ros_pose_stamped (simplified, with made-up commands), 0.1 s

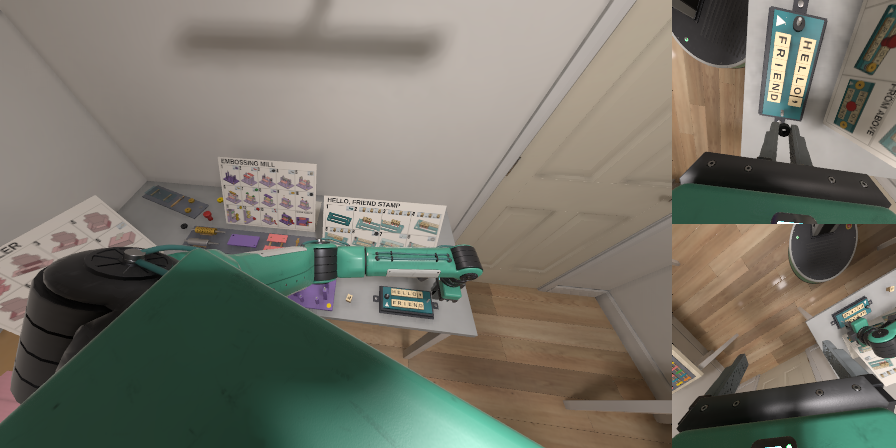R 406 -411 494, 0 0 -100, 0 100 0, 110. L 522 -118 104, 1 0 -100, 93 37 1, 16. Base. Head 29 52. Camera 121 33 824, 54 30 -78, 48 -88 0
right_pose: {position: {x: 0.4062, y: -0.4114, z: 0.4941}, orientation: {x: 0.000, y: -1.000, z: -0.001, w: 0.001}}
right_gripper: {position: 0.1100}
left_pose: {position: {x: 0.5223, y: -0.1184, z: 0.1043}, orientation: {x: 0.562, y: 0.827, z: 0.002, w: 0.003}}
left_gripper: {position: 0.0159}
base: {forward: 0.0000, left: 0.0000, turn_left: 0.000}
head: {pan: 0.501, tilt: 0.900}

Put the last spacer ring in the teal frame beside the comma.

right_pose: {position: {x: 0.4063, y: -0.4115, z: 0.4940}, orientation: {x: 0.000, y: -1.000, z: -0.001, w: 0.001}}
left_pose: {position: {x: 0.5215, y: -0.1179, z: 0.0943}, orientation: {x: 0.562, y: 0.827, z: 0.002, w: 0.003}}
left_gripper: {position: 0.0001}
